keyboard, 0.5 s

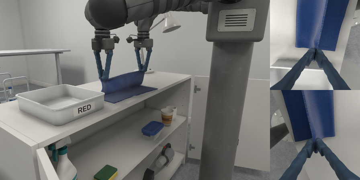R 43 154 1001, 0 100 0, -75 0 66, 4. L -136 154 794, -2 100 2, 75 2 -66, 2. Camera 1035, 0 26 97, 100 0 0

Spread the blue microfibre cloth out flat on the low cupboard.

R> a78 r14 w69 x4 L> a79 r15 w69 i4 j5 x2
